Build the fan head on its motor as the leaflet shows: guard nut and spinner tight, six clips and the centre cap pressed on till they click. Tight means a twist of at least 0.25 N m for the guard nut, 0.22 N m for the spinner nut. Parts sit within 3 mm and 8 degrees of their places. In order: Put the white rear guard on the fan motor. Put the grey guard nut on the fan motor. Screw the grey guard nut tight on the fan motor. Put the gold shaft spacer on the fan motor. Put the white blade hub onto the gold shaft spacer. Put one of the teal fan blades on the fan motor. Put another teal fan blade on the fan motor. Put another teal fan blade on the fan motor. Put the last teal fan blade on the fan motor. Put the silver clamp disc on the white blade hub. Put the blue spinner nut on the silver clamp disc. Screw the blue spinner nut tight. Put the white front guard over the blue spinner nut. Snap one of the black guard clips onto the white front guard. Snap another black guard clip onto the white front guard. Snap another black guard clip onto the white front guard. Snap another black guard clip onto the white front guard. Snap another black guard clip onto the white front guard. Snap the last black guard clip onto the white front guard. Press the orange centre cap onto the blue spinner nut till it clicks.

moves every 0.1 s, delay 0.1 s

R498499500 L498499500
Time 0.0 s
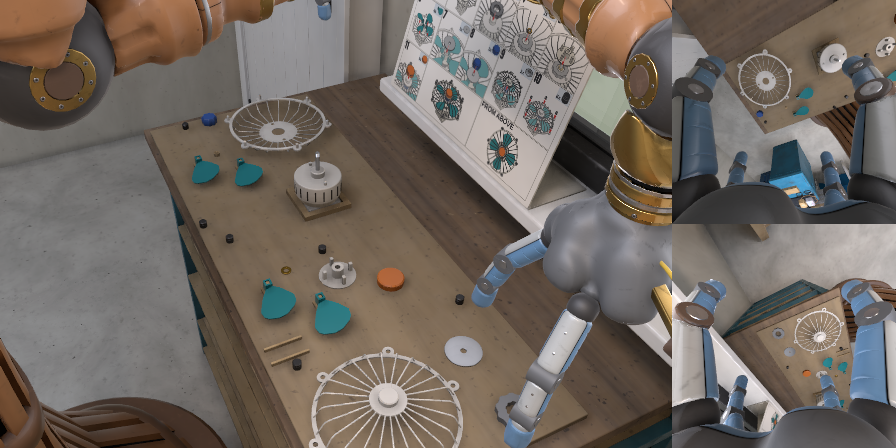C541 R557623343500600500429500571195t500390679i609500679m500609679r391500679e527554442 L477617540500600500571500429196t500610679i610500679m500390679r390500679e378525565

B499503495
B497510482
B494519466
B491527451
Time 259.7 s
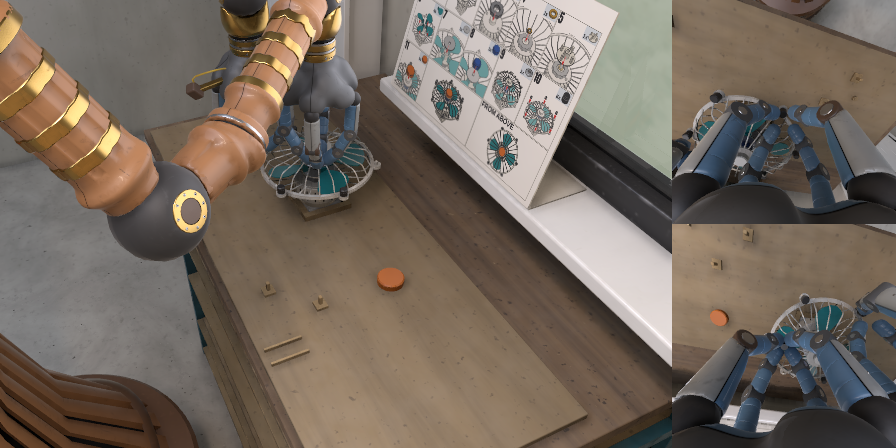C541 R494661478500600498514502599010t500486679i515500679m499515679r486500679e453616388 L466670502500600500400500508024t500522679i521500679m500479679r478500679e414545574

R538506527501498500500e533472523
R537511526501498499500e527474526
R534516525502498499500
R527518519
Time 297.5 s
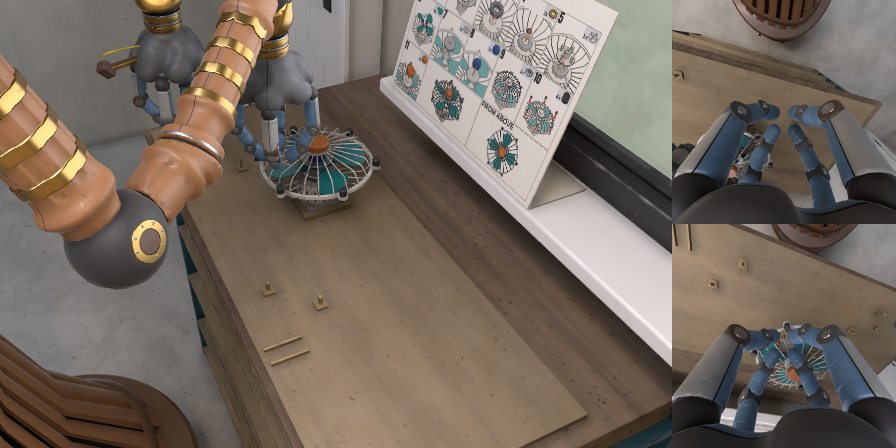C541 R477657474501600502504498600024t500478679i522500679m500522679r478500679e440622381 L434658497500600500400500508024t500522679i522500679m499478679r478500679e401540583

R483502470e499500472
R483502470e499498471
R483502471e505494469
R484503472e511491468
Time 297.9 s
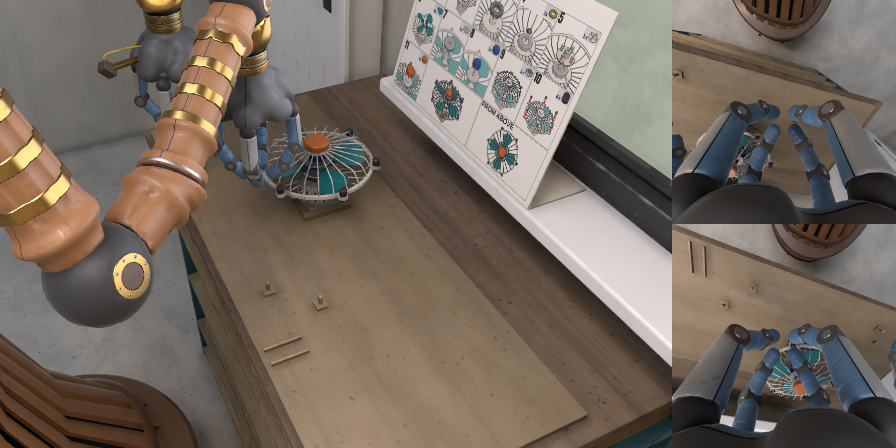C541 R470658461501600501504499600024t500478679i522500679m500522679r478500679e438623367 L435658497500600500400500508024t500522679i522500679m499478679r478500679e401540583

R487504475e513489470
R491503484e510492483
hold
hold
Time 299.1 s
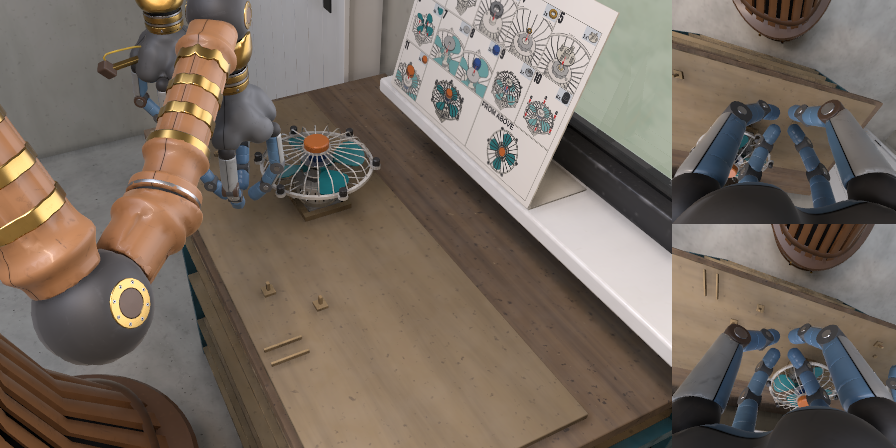C541 R464659452500600500504500600024t500478679i522500679m500521679r478500679e442619355 L435659497500600500400500508024t500522679i522500679m499478679r478500679e401540583

hold
hold
hold
hold
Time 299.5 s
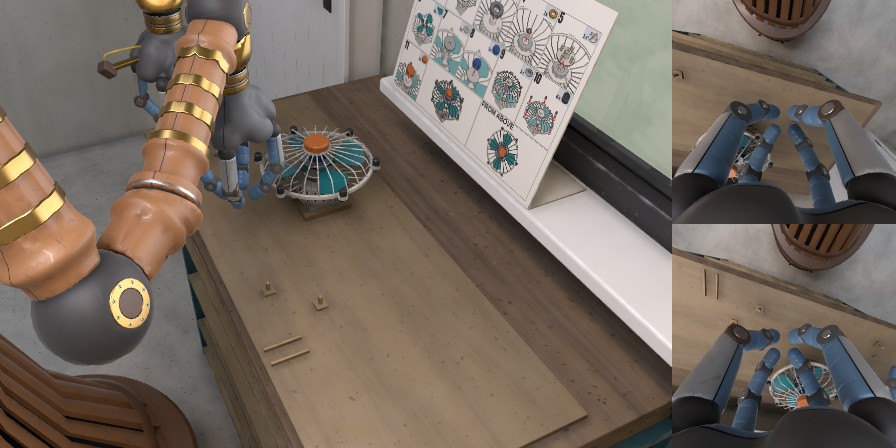C541 R464659452500600500504500600024t500478679i522500679m500521679r478500679e442619355 L435659497500600500400500508024t500522679i522500679m499478679r478500679e401540583

done
